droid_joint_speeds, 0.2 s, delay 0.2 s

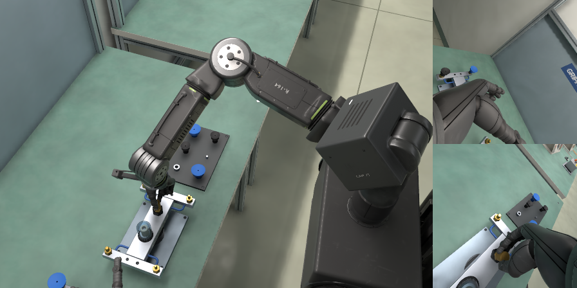R joints 106 24 -126 96 97 -72 156, 507 -107 924, -1 40 -92, 2 -91 -40, 11, tips 5 27 103, 20 44 104, 7 56 105, -9 36 47, -18 35 43. L joints 20 55 -15 142 27 -62 149, 501 181 1135, 63 -77 -6, -69 -60 41, 81, tips 13 10 103, 18 -89 104, 3 -89 105, -11 -90 102, -24 -88 86. Torso joints 738. Base. Camera 219 430 1942, 14 -59 -79, -97 -24 1

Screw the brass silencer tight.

[0.00, 0.00, 0.00, 0.00, 0.00, 0.00, 0.01, 0.84, -0.035, -0.059, 0.016, 0.005, 0.013, 0.003, 0.005, 0.039, 0.012, 0.000, 0.000, 0.000, 0.000, 0.000, 0.000, -0.01, 0.01, 0.01, 0.00, 0.00, 0.01, 0.00, 0.00, 0.000, 0.000, 0.000, 0.000, 0.000, 0.000, 0.000, 0.000, 0.000, 0.000, 0.000, 0.000, 0.000, 0.000, 0.000, 0.000, 0.000, 0.000, 0.00]
